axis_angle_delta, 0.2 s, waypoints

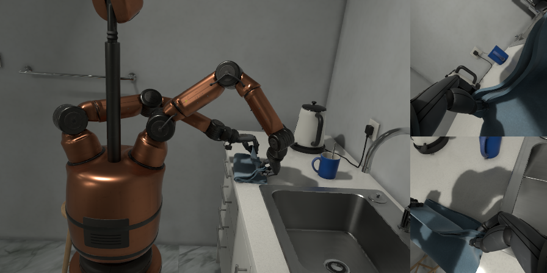R -2 -582 969, 61 55 -56, 1 -72 -70, 1, tips 9 31 105, 15 44 106, 4 46 106, -10 38 101. L 177 -586 962, 8 -53 -84, -11 84 -54, 0, tips 12 -30 106, 16 -43 106, 3 -41 106, -10 -39 103. Camera -1311 -255 1590, 93 -6 -35, -4 -100 7

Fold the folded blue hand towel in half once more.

right position: 0.0 -0.7 -1.3; rotation: 0.90 0.33 0.27 4.2; gripper: 0.0; thumb: 0.5 2.0 -0.8; index: 0.1 -1.3 -0.5; middle: 0.0 -0.6 -0.3; ring: 0.0 0.0 0.0
left position: -0.1 -1.0 -1.2; rotation: -0.95 -0.31 -0.01 1.0; thumb: 0.3 -2.4 -1.0; index: 0.0 1.4 -0.6; middle: 0.1 0.7 -0.3; ring: 0.0 0.0 0.0
